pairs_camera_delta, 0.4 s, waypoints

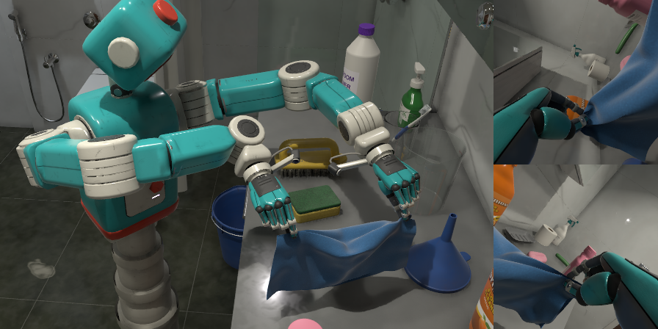R 63 99 706, 34 93 15, 17 10 -98, 0, tips 10 27 80, 12 36 82, 4 30 42, -7 28 37, -14 28 33. L 238 77 743, 33 93 15, -18 -9 98, 0, tips 10 -27 81, 11 -37 82, 4 -30 41, -7 -28 37, -14 -28 34. Camera 654, 1 -82 -58

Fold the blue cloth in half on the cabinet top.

R: position x=-3 y=+5 z=+5 rotation rx=+0.0 ry=+0.2 rz=-0.2 thumb thumb_x=+2 thumb_y=+9 thumb_z=-3 index index_x=+1 index_y=-10 index_z=-5 middle middle_x=+0 middle_y=+0 middle_z=+0 ring ring_x=+0 ring_y=-1 ring_z=+1 little little_x=+0 little_y=+0 little_z=+0 | L: position x=-3 y=+4 z=+5 rotation rx=-0.1 ry=+0.1 rz=-0.1 thumb thumb_x=+1 thumb_y=-10 thumb_z=-4 index index_x=+2 index_y=+10 index_z=-4 middle middle_x=+0 middle_y=+0 middle_z=+0 ring ring_x=+0 ring_y=+1 ring_z=+0 little little_x=+0 little_y=+1 little_z=+1
